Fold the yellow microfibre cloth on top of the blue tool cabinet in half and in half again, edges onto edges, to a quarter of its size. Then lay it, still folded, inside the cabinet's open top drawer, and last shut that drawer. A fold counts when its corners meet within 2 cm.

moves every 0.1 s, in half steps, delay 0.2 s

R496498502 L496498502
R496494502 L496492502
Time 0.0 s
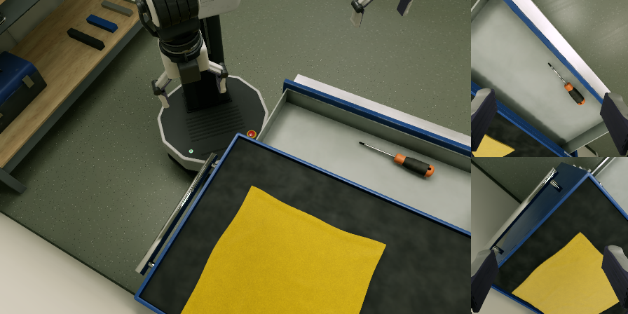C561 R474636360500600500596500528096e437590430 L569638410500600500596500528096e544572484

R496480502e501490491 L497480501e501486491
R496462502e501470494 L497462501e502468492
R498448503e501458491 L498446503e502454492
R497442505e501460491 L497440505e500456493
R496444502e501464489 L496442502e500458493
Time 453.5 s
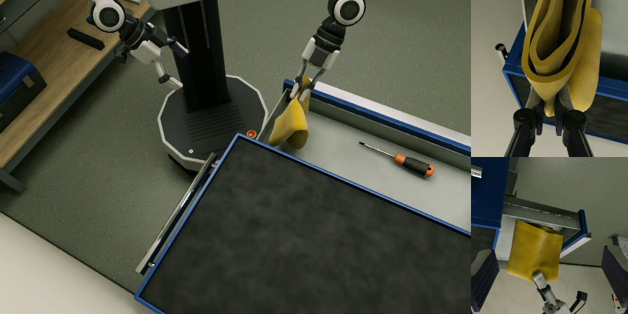C561 R458670407559581496506500600095e423556446 L530678392458580458586521454009e541570460

hold
hold
hold
L500514500501500503500
L503530499503500506500
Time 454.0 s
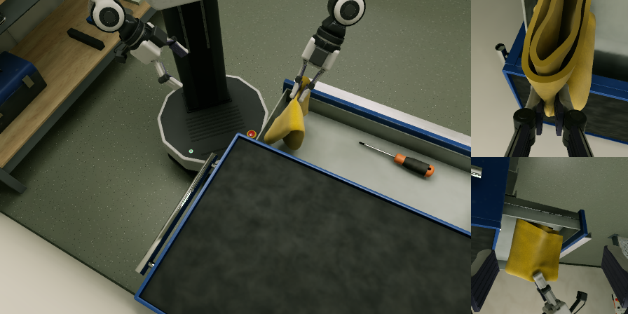C561 R458670407559581496506500600095e423556446 L530678392458580458586521454009e541570460

L513548494507500508500
L521554487507500508500
L529554482506500510500
L535550479506500510500
L539544476507500508500
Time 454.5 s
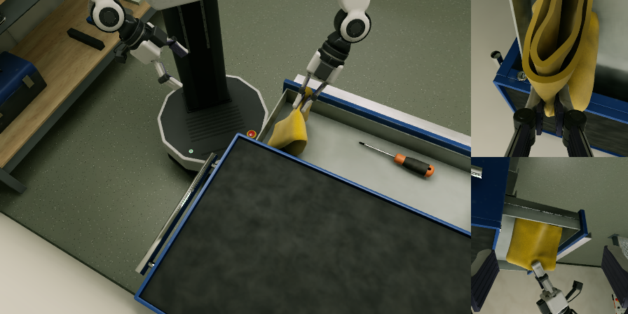C561 R458670407559581496506500600095e423556446 L533688390453579461585528455009e546578455

L541542473505500507500
L542538471503500506500
L544538472503498506500
L544538472503498506500
L545538470503498506500
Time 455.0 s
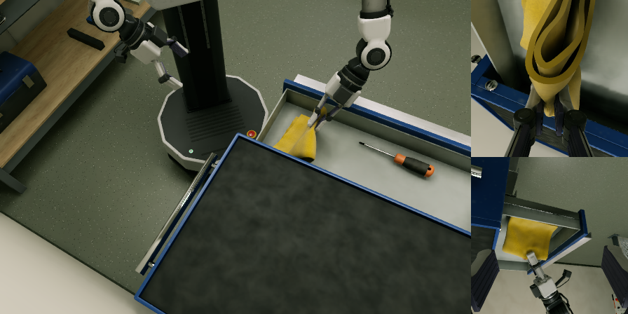C561 R458670407559581496506500600095e423556446 L543699383447577465582536455009e557593448

L546534469
L548530468502500501500
L550526469
L551522467502502497500
L550520464504502493500
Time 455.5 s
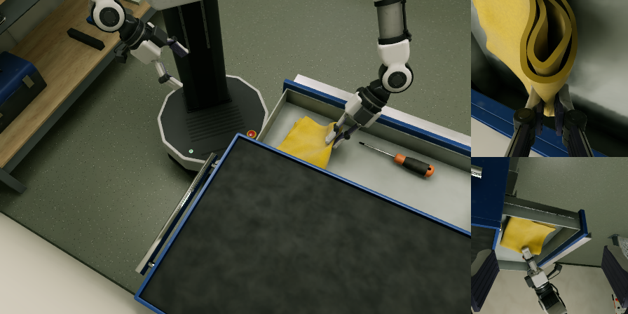C561 R459670407559581496506500600095e423556446 L555708375444576468580541457009e563609444

L548520465508504491500
L537516471508504491500
L524510482505502491500
L509502492
hold
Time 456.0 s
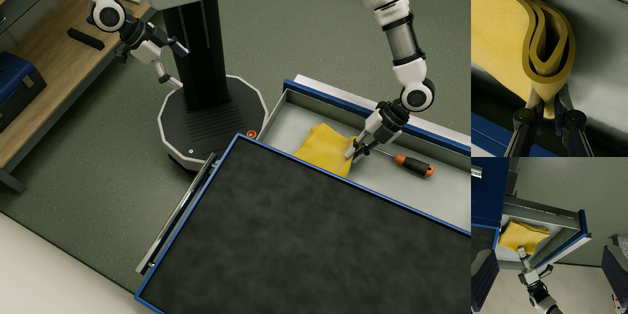C561 R459670407559581496506500600095e423556446 L567714367447581474581539456009e564625440

hold
hold
hold
hold
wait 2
L496496502
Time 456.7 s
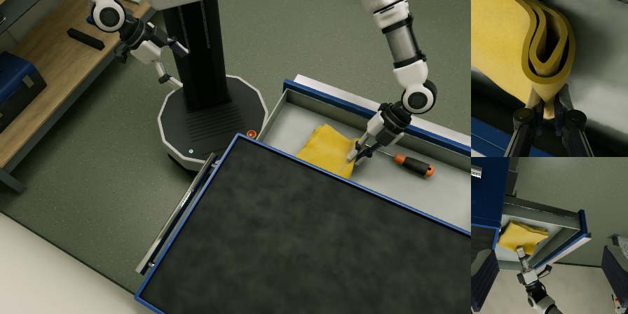C561 R459670407559581496506500600095e423556446 L568714366449582474582537456009e564627440

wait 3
R496500500500500500493 L487484511498500499500
R495500497500500500480 L473470519497500498500
R492498493500502500500 L461452528494500494500
R491498492500502500486 L452444535492500493500
R490498490 L451436537492500493500
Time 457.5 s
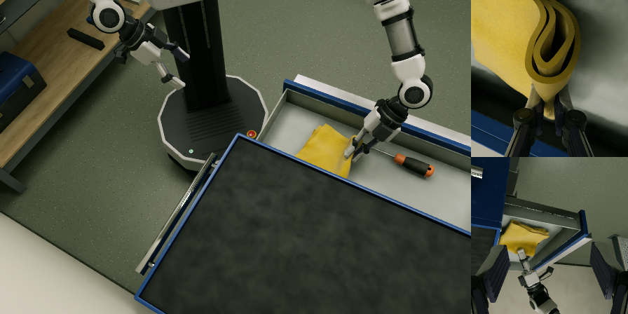C561 R458670406559581497506500600076e422556445 L565711368450582472582536456009e563621441

R491498488500502500494 L452434535492500493500
R489498482 L457432531494500494500
R489496480499504502500 L461428528494500494500
R489494475497504501500 L463426525495500497500
R488492472498504499500 L466422524495500497500
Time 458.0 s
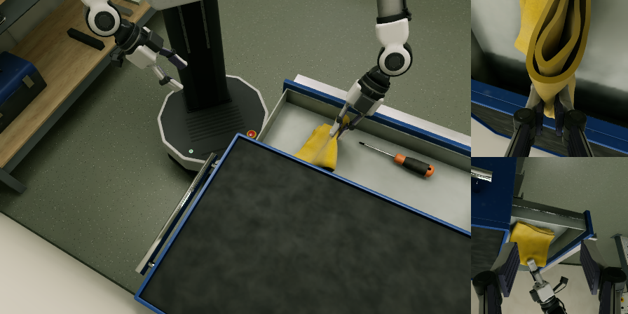C561 R456670403559581496508499600060e417556442 L554696376455582466585528455009e559597447

R486492471500504500500 L468422523495500497500
R484492468500506500500 L468422519496502495500
R484492463 L469420514495500497500
R483492461500506500500 L471418511497500498500
R480492454499506502500 L471418506
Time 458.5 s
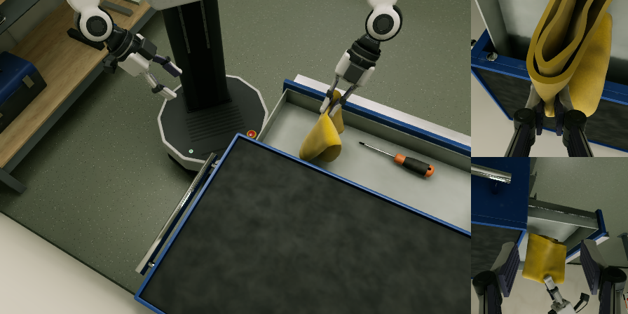C561 R453668395558581493512500599060e410557439 L546677381458582462586522454009e553579457

R480490450499506502500 L474418501498498499500
R479490444499506502500 L472418496497498501500
R478490441499508502500 L473420491497498501500
R478492437499508502500 L468422484499498502500
R480492438499508502500 L461432475499496502500
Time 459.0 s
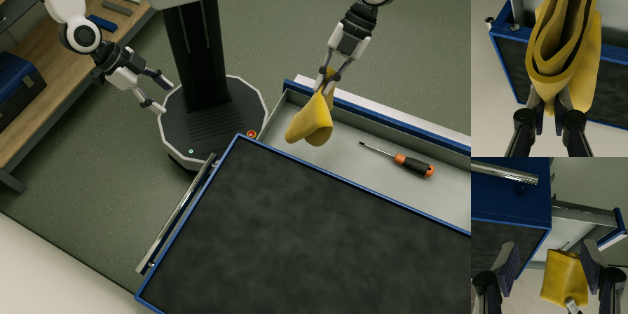C561 R449666382557581491516500599060e401559433 L539657382459582459587521455009e544567465

R484494443499506502500 L452448463500496504500
R488496449499504502500 L443464454501498505500
R494498455499504502500 L439480449502498508500
R495498460499504502500 L439490446502498508500
R498498467499504502500 L439498446502496508500
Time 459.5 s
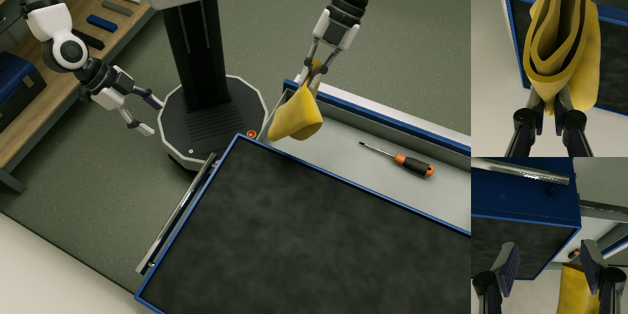C561 R445665367556582488521500598060e395564427 L528644373459582460587523457009e532564464

R499498469499504502500 L438500448503498506500
R501500470499504502500 L438504448502498508500
R503502471 L439508449502498508500
R505504475501504503500 L439514449502496508500
R507506476 L439516449500496507500
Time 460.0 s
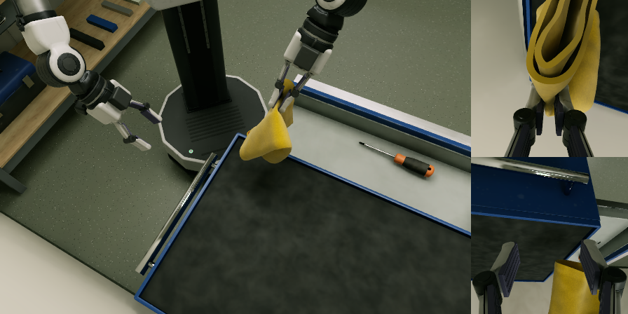C561 R444666358554583487524500597060e396567423 L513644359455581462587529460009e521571454

R507506479499504502500 L439518449500498507500
R506506481 L442518453500498507500
R506504485 L453516462500498507500
R505502491500502500500 L468510475
L487504490
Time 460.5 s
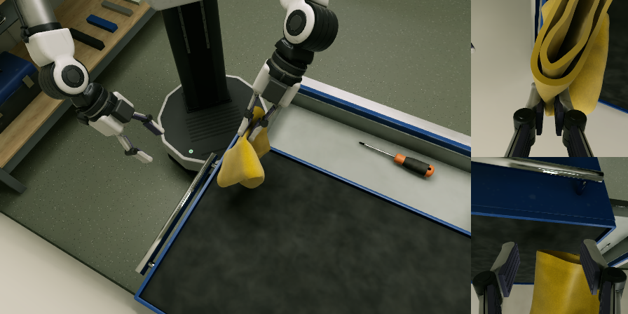C561 R446668352553584486526500597060e399571419 L497648346452579463586534462009e514583444

hold
L502498504
hold
hold
hold
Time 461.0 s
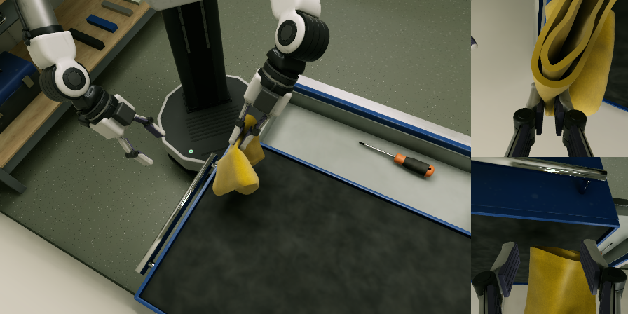C561 R446668351553584485527500596060e400572418 L494649343451579462586535462009e513587441

hold
L501498505
hold
hold
hold
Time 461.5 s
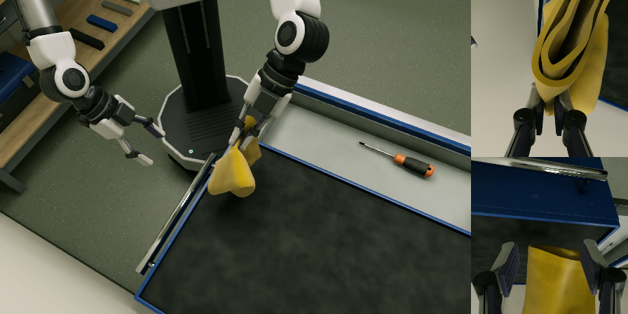C561 R446668351553584486527500596060e400572418 L494649343451579462586535462009e513588441

hold
L502514504
L504532505500498500500
L511550501498498496500
L520556498493498492500
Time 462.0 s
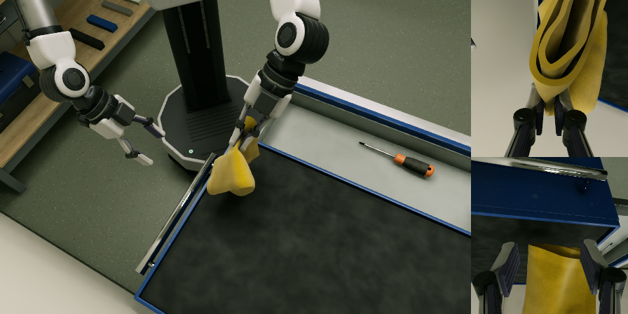C561 R446668351553584486527500596060e400572418 L495651343451579462586535462009e513588441

L530556492492498486500
L539552488489498482500
L546548485490498481500
L548546484491498483500
L548546484492500486500
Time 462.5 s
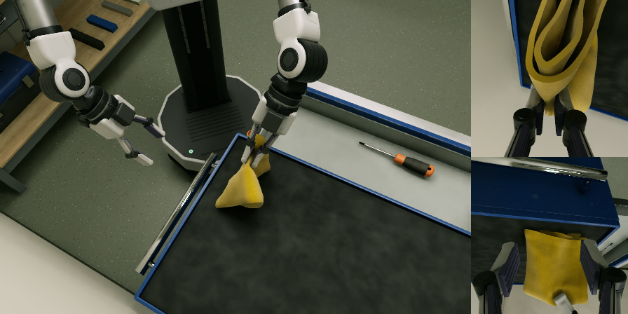C561 R446668351553584486527500596060e400572418 L501665340459580457589525461009e514592438

L548546484494500487500
L548544484494498487500
L550544485494498487500
L551544483494498490500
R501498503 L552542481496500491500
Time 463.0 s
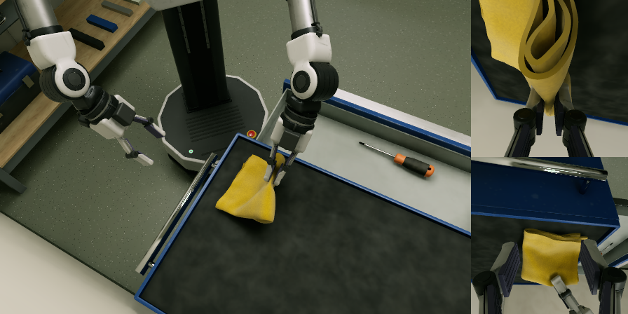C561 R446668351553584485527500596060e400572418 L513677335468582453591513461009e520600434

L553540480496500491500
L555536481495500493500
L557532482497498494500
L557524482
L546516485
